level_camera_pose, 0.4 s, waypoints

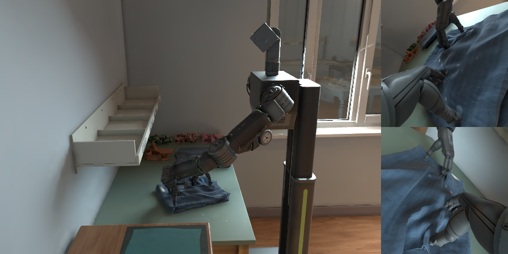R 43 846 1606, 0 100 0, -99 0 -15, 71, tips 13 -1 105, 17 83 105, 3 83 105, -11 79 102, -23 80 90. L -91 845 1465, 0 100 0, -9 0 -100, 78, tips 13 8 103, 18 -86 104, 4 -80 105, -11 -81 102, -23 -79 90. Base. Camera 867, -1 31 95, 100 2 0
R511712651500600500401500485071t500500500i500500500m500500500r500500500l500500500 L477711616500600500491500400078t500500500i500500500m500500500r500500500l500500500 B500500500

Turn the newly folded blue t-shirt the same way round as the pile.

R511712651500600500401500485040t500518500i500486501m500489500r500492500l500492502 L477712616500600500491500400073t500497501i500504501m500499500l499498499
